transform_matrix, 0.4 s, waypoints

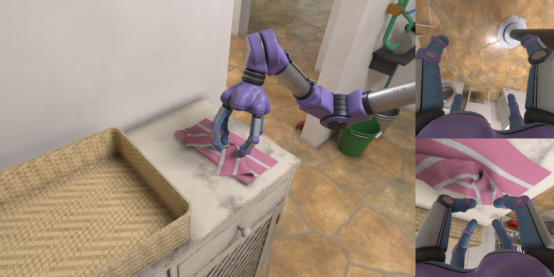R 623 -357 1076, 29 30 -91, -26 94 23, 60, tips 0 -40 179, 40 0 179, 0 40 179, -40 0 179. L 328 364 1309, 0 0 -100, 0 -100 0, 195, tips 0 110 179, 110 0 179, 0 -110 179, -110 0 179. Camera 851 246 1632, -19 -74 -64, -98 22 4
right matrix: -0.920 -0.262 0.292 0.623 -0.171 0.938 0.302 -0.357 -0.353 0.228 -0.908 1.076; gripper: 0.060; thumb: 0.000 -0.040 0.179; index: 0.040 0.000 0.179; middle: 0.000 0.040 0.179; ring: -0.040 0.000 0.179
left matrix: 1.000 0.000 -0.002 0.328 0.000 -1.000 0.004 0.364 -0.002 -0.004 -1.000 1.309; gripper: 0.195; thumb: 0.000 0.110 0.179; index: 0.110 0.000 0.179; middle: 0.000 -0.110 0.179; ring: -0.110 0.000 0.179

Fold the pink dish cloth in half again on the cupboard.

right matrix: -0.914 -0.356 0.194 0.640 -0.260 0.882 0.394 -0.301 -0.311 0.310 -0.899 1.066
left matrix: 1.000 0.000 0.000 0.329 0.000 -1.000 0.000 0.364 0.000 0.000 -1.000 1.309
